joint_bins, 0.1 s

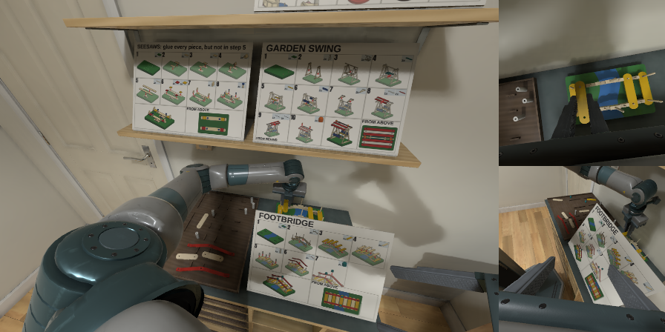R joints 53 44 -41 142 -87 78 -3, 393 -61 343, -1 71 -71, 100 1 0, 113. L joints 55 44 -63 100 -132 91 77, 663 315 107, 27 14 -95, 47 -88 0, 21. Torso joints 822. Base. Head 42 36. Camera 121 58 743, 60 54 -59, 67 -74 0

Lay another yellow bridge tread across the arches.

128 128 128 128 128 128 128 224 127 126 127 125 126 126 128 31 128 128 128 128 128 128
